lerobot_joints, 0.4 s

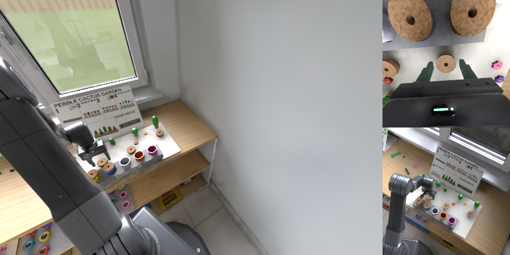R joints 9 47 91 0 42 13, 530 -138 41, 0 0 -100, 37 93 0, 66. Torso joints 405. Base. Camera -119 -68 702, 43 -59 -69, -81 -59 0
{"j1.pos": 8.8, "j2.pos": 46.9, "j3.pos": 91.0, "j4.pos": 0.0, "j5.pos": 42.0, "j6.pos": 13.1, "grip.pos": 60, "t1.pos": 405.0, "forward.pos": 0.0, "left.pos": 0.0, "turn_left.pos": 0.0}

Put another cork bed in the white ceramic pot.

{"j1.pos": 8.8, "j2.pos": 47.2, "j3.pos": 91.2, "j4.pos": 0.0, "j5.pos": 41.5, "j6.pos": 13.0, "grip.pos": 38, "t1.pos": 405.0, "forward.pos": 0.0, "left.pos": 0.0, "turn_left.pos": 0.0}
